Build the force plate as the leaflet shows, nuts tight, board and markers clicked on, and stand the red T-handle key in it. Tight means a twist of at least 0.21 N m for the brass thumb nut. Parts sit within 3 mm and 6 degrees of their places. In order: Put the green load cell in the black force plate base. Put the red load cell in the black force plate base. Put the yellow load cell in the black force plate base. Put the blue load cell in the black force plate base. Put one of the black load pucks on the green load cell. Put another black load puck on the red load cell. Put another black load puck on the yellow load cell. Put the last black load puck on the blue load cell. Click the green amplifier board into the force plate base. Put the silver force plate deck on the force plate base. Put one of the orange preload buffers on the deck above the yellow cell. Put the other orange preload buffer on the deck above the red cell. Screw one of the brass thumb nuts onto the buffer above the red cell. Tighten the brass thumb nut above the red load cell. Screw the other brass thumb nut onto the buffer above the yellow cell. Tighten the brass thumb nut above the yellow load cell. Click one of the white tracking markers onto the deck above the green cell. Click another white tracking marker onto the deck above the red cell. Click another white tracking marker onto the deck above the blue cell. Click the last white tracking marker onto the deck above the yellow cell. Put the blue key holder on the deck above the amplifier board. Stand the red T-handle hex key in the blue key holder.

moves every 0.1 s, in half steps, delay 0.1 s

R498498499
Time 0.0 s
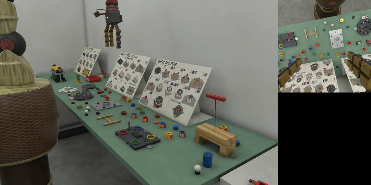C516 R467529546499600500458500591132e376414519

B500496500
B501487500
B503475500
B505463500
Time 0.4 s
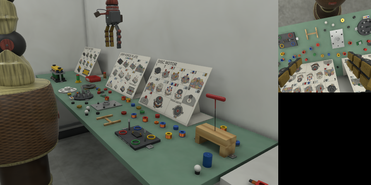C516 R468529544500600499457501590132e377414518

B506452500
B506443500
B507437500
B507434500
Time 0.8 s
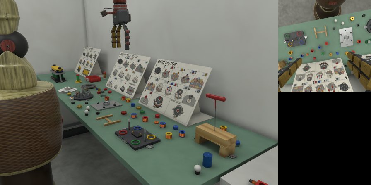C516 R480529525499600500458500591132e387414501

B507434499
R498496500 B507437499
B507442500
B506450500
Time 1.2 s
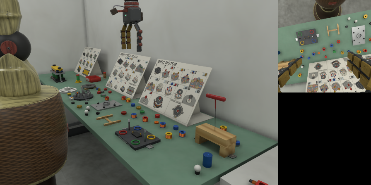C516 R494529502499600500458500591132e401414478

B504460500
B503472500
B502485500
hold
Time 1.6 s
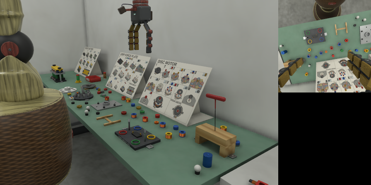C516 R502529489499600500458500591132e410414463

hold
hold
hold
R499500496
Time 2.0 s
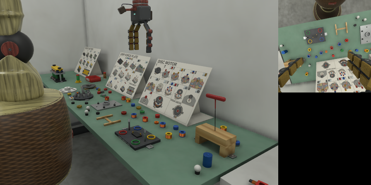C516 R501528490499600500458500591132e411414462

R500508498
R499520504500500500489
R499540515
R501560529500500500460
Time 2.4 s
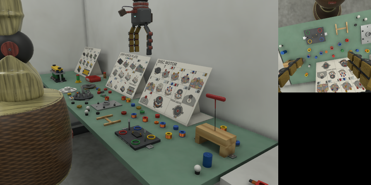C516 R502532490499600500458500591132e412414463

R501578545500500500460
R502584559501500498460
R502588565501500498460
R502586567501500498460
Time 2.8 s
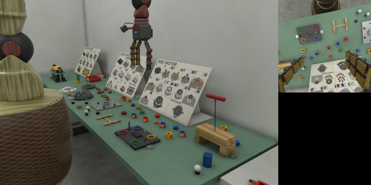C516 R502549501499600499458500591118e421418468

R503586569502498500460
R505584571502498500460
R504588567503500497460
R504588565503500497460
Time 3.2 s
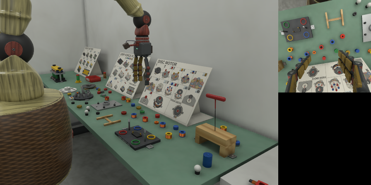C516 R503567515499600499457501590082e432426478

R503590561503500497463
R504592557
R503590547
R502584534
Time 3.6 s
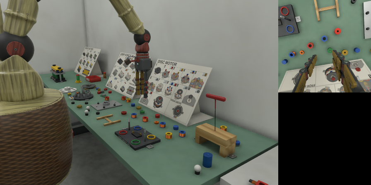C516 R503587528500600499458501591045e443437490

R501564520
R500544508
R500526502
R500516498
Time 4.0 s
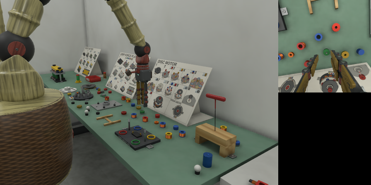C516 R503600532500600499458500591040e449446496

hold
R500500498
hold
hold
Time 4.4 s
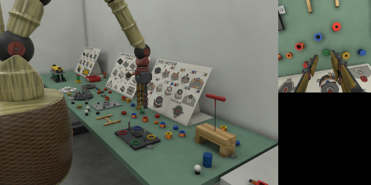C516 R503602532500600500458500591040e450448497

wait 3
R499492496
R499492494
hold
hold
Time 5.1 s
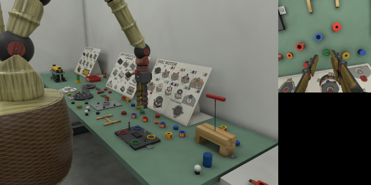C516 R503602532500600500458500591040e450447497

hold
R498504500
R497512503
R493524504
R491530506
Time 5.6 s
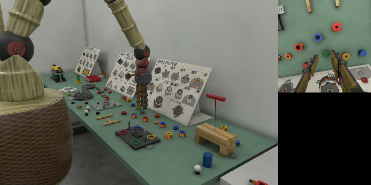C516 R503604532500600500458500591040e451448497

R493530504
R496524501500500500460
R497514497
R499504496
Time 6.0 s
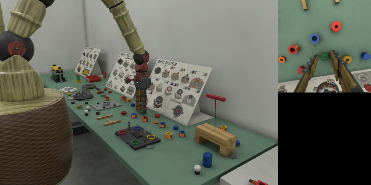C516 R502610533500600500458500591040e453453500

hold
hold
hold
hold
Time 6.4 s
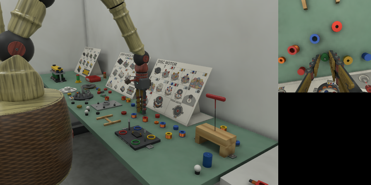C516 R502610533500600500458500591025e453453500

hold
hold
R500488498
R499474496
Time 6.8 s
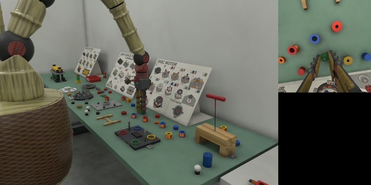C516 R502610533500600500458500591024e453453500

R496456483
R493444465
R491440436500498502500
R487444415500496502500
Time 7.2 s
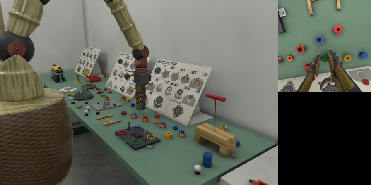C516 R502602529501600500457500590024e450447496

R484456401500496500500
R481464396498496500500
R474470393496494501500
R472474394
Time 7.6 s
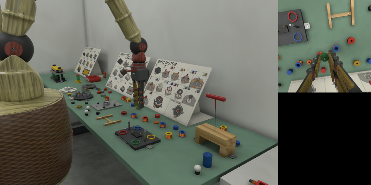C516 R499593509500600501455499589024e444438483

R470482392498496500500
R472486392498494500500
R471492390498494500500
R475496389498496500500
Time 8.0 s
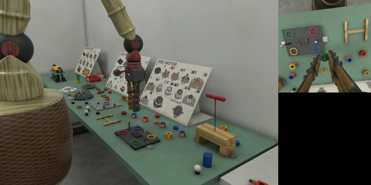C516 R493590487500600501451499587023e439432471

R481502389498496500500
R488508390496494501500
R498518391
R510528397498496500500
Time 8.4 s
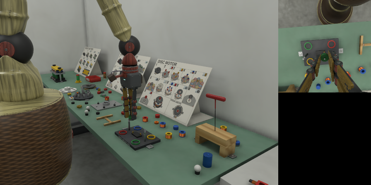C516 R490591464500600501448499585023e437430460

R517536418
R518540440498498499500
R510538467496498499500
R505530486
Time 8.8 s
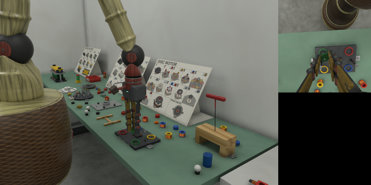C516 R494599448499600501447499585023e444435451

R500522498
R498514500
R500506500
hold
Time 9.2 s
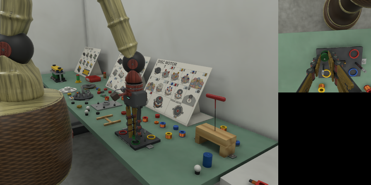C516 R494603448500600500446500584023e448439450

hold
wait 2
R497496503
hold
R497498503
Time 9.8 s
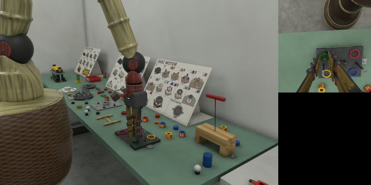C516 R494604448500600500446500584023e449439450

R497498503
hold
hold
R498500500
R499504502
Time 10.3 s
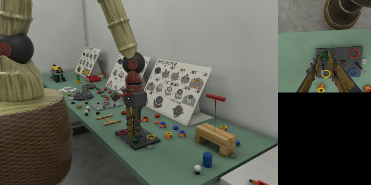C516 R494604448500600500446500584023e449439451

R499510502
R499512502
R496510501
R496506501500500500512
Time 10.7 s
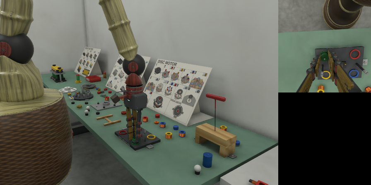C516 R494606449499600500446500584023e451441451

R496502501
R498500500
hold
hold
